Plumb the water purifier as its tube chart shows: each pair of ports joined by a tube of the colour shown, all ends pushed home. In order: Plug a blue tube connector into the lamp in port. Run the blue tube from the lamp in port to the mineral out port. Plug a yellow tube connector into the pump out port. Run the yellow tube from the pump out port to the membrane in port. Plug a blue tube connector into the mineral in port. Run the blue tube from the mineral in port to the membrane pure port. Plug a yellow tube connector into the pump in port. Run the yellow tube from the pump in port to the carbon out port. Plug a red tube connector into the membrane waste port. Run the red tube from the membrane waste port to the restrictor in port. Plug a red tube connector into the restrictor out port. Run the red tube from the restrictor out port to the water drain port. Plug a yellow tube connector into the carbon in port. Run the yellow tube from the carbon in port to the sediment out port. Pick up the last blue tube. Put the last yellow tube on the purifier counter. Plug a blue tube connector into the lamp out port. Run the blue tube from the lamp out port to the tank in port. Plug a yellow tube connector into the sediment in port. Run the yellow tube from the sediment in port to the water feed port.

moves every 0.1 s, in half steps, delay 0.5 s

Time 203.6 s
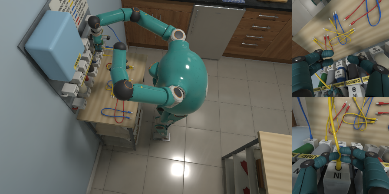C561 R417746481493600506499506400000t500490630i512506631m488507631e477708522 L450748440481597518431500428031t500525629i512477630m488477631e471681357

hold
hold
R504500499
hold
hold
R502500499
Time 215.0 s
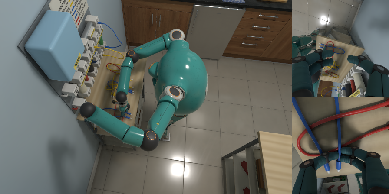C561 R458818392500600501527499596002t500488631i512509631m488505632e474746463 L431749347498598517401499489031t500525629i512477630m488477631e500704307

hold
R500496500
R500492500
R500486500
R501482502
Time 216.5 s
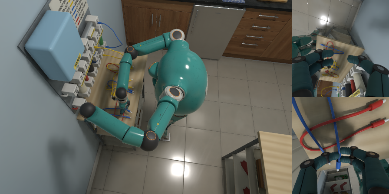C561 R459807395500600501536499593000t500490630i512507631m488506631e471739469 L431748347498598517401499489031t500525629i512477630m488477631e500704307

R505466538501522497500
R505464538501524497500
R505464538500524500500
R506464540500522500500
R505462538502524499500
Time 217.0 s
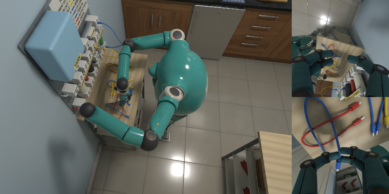C561 R461796405499600500557500582000t500490630i512507631m488506631e468733480 L431748347498598517401499489031t500525629i512477630m488477631e500704307

R504460535502524499500e501470532
R505458532500524500500
R504456530500524500500
R504454528502524499500
R503454527501524497500
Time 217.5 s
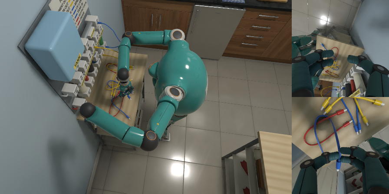C561 R463786416500600500573500568000t500490630i512507631m488506631e468728491 L431748347498598517401499489031t500525629i512477630m488477631e500704307

R503454527500524500500
R502454525500524500500
R504454524502524499500
R504454522502522499500
R502456516500520500500e510468516
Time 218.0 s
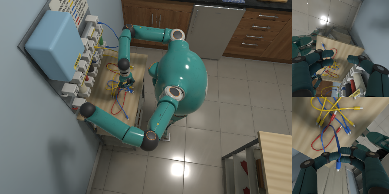C561 R464774424500600500587500549000t500490630i512507631m488506631e469720499 L431748347498598517401499489031t500525629i512477630m488477631e500704307

R501462515500518500500
R500472511500514500500
R500482506500508500500
hold
hold
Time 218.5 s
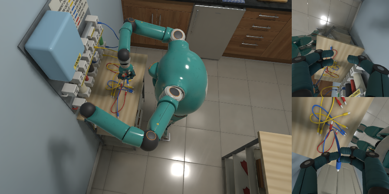C561 R465761431500600500596500529000t500490630i512507631m488506631e471712505 L431748347498598517401499489031t500525629i512477630m488477631e499704307

hold
hold
hold
hold
hold
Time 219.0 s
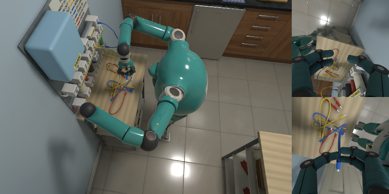C561 R465755433500600500598500520000t500490630i512507631m488505631e472710506 L431748347498598517401499489031t500525629i512477630m488477631e499704307

hold
hold
hold
hold
R503488503500504500500
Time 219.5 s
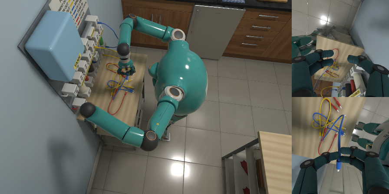C561 R465756433500600500598500520000t500490630i512507631m488505631e472710506 L431748347498598517401499489031t500525629i512477630m488477631e499704307

R505474509500508500500
R507462514500510500500
R509454518500514500500
R509448525500516500500
R509444531502518499500e526452525
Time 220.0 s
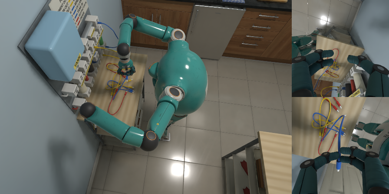C561 R466755433500600500598500520000t500490630i512507631m488505631e472709506 L431748347498598517401499489031t500525629i512477630m488477631e499704307

R509444533502518499500e534440530
R510446535500518500500
R508450540499520498500
R506448542499520498500e528472532
R508452546502520499500e541458537
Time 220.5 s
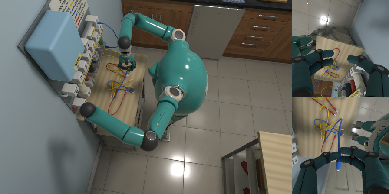C561 R468743438500600500600500507000t500490630i512507631m488505631e476701511 L431748347498598517401499489031t500525629i512477630m488477631e499704307

R507456549502520499500e543460538
R505462551501518497500
R503462552499518498500
R501470551499516498500
R501478544502512499500
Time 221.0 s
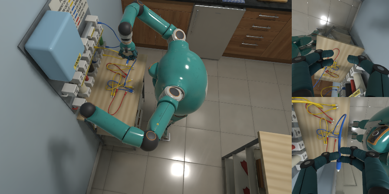C561 R470729449501600500599499489000t500490630i512507631m488505631e486690520 L431748347498598517401499489031t500525629i512477630m488477631e500704307

R501484532502510499500e523490522
R501490521500508500500 Le501494502
R500494511
hold
L500504500499500498500
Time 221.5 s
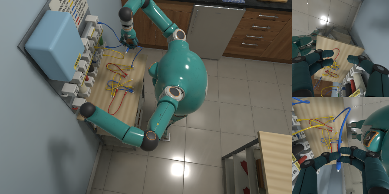C561 R472719463502600499596498472000t500490630i512507631m488505631e493687530 L431748347498598517401499489031t500525629i512477630m488477631e499704307

hold
hold
R502500499 L500500500
hold
hold
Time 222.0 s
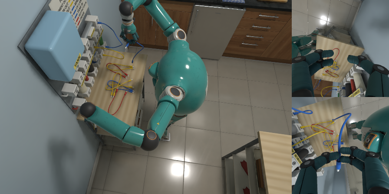C561 R472717467502600499595498468000t500490630i512507631m488505631e496685532 L431749347498598517401500489031t500525629i512477630m488477631e500704307

hold
hold
hold
hold
hold
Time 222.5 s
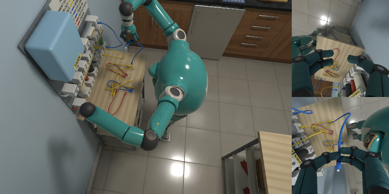C561 R472717467502600499595498468000t500490630i512507631m488505631e496685532 L431748347498598517401500489031t500525629i512477630m488477631e499704307

hold
hold
hold
hold
hold
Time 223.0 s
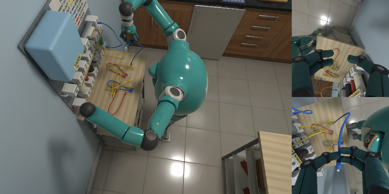C561 R472717467502600499595498468000t500490630i512507631m488505631e496685532 L431748347498598517401500489031t500525629i512477630m488477631e499704307

hold
hold
hold
hold
hold
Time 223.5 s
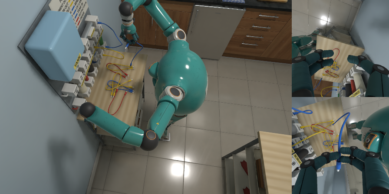C561 R472717467502600499595498468000t500490630i512507631m488505631e496685532 L431748347498598517401500489031t500525629i512477630m488477631e499704307

hold
hold
hold
hold
hold
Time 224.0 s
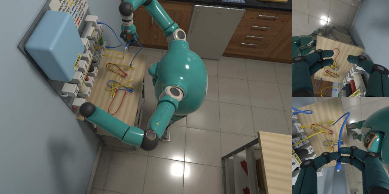C561 R472717467502600499595498468000t500490630i512507631m488505631e496685532 L431748347498598517401500489031t500525629i512477630m488477631e499704307

hold
hold
hold
R502498512499504498500
R502496525499510498500
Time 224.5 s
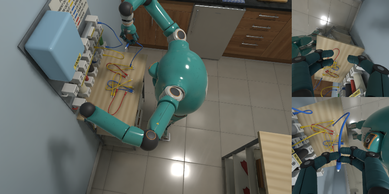C561 R472717467502600499595498468000t500490630i512507631m488505631e496685532 L431748347498598517401500489031t500525629i512477630m488477631e499704307

R501494540499514496500
R502492548499518496500
R501492557499522496500e531506540
R500494561498524494500
R499496564495526493500
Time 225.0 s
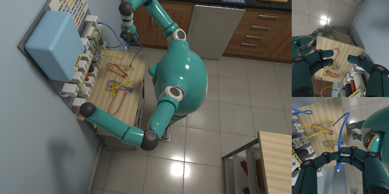C561 R472717468503600499594497466000t500490630i512507631m488505631e497686534 L431748347498598517401500489031t500525629i512477630m488477631e499704307

R499494564495528493500
R495498563495530493500e536512536
R491500558494530494500
R490502556491528493500
R486512556490528491500
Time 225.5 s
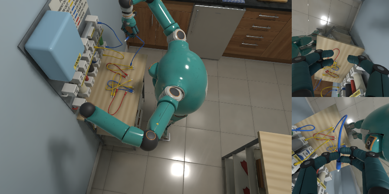C561 R473715483506600496585492448000t500490630i512507631m488505631e505688544 L431749347498598517401500489031t500525629i512477630m488477631e499704307

R485508554491530493500
R484510552489530493500
R484512550489528493500
R481514547489528493500
R477516542487528492500
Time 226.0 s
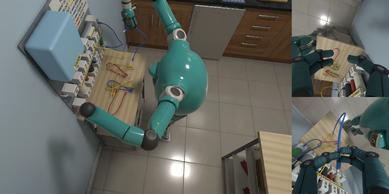C561 R471715499511598486567482428000t500490630i512507631m488505631e514693553 L431749347498598517401500489031t500525629i512477630m488477631e499703307

R475518537485528493500
R475518530483526495500
R474518524482524496500
R474520518480524498500e515512512
R473522514477522500500
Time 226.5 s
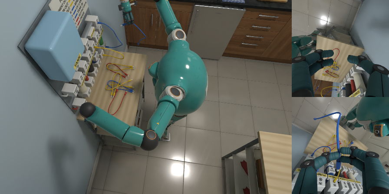C561 R466718513512595472543470415000t500490630i512507631m488505631e519698559 L431748347498598517401500489031t500525629i512477630m488477631e500703307

R475524513475520500500
R476528511473518503500
R477528508472516506500
R477530508472514506500
R475530509472514506500
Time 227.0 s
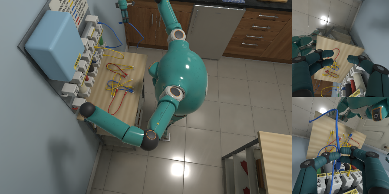C561 R459724520506588453521453414000t500490630i512507631m488505631e523703562 L431748347498598517401500489031t500525629i512477630m488477631e500703307

R472532510472516506500
R465536510472516506500
R461538510474514505500e498518505
R453536506478512504500
R448532502482510504500
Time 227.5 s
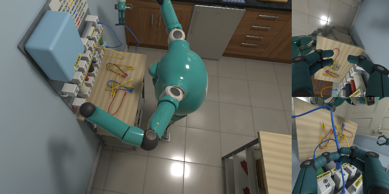C561 R452731522495573432510432427000t500490630i512507631m488505631e528709566 L431748347498598517401500489031t500525629i512477630m488477631e500703307

R452524496488506502500
R459520493494504500500e466530495
R470514494496504501500
R482510496
R490500497
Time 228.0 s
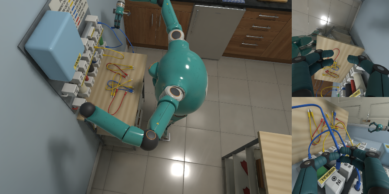C561 R441741524482554418505417444000t500490630i512506631m488505631e525715567 L431749347498598517401500489031t500525629i512477630m488477631e499704307

hold
hold
hold
hold
R498500501e496510501
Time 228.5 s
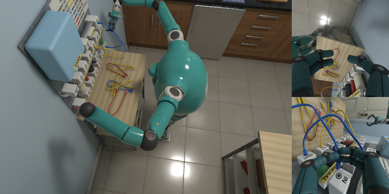C561 R432745523479550416504414448000t500490630i512506631m488505631e519720566 L431748347498598517401500489031t500525629i512477630m488477631e499704307

R496500499
R494500500500498500500
R493496498501498502500e490510497
R491500499503498501500
R492502501503500501500
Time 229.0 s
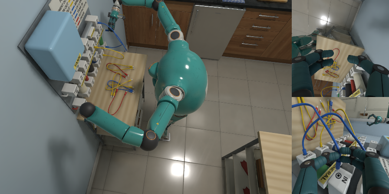C561 R432744523478550416505415448000t500490630i512506631m488505631e519721566 L431748347498598517401500489031t500525629i512477630m488477631e499704307

R491502499501498504500e490510497
R491500499
R490500501e490512495
R492500501502500499500
R492500501e490510497
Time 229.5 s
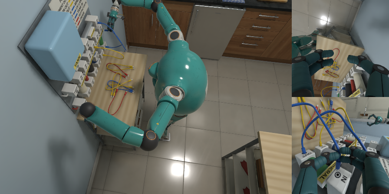C561 R430744523479551416506415447000t500490630i512506631m488505631e516723566 L431748347498598517401500489031t500525629i512477630m488477631e499704307

R492500503
R492500501
R492496501e492510494
R500502500e503500501 L500502500
hold
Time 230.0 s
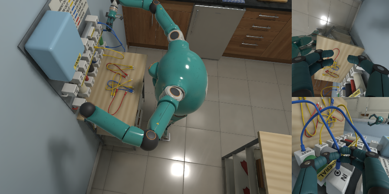C561 R428744523479551417508416446000t500490630i512506631m488505631e513726564 L431748347498598517401500489031t500525629i512477630m488477631e499704307

hold
hold
hold
hold
R498500501
